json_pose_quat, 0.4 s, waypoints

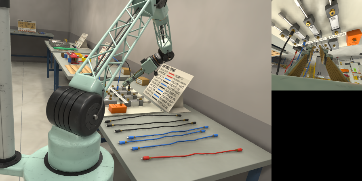R 828 -121 149, 7 70 -71, -100 10 -1, 30. Base. Camera -617 -176 534, 96 -1 -29, 3 -99 13
{"arm": {"position": [0.828, -0.121, 0.149], "rotation": [0.283, -0.622, 0.685, 0.253], "gripper": 0.030}, "base": [0.000, 0.000, 0.000]}

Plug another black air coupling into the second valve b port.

{"arm": {"position": [0.686, -0.110, 0.152], "rotation": [0.231, -0.728, 0.574, 0.295]}}
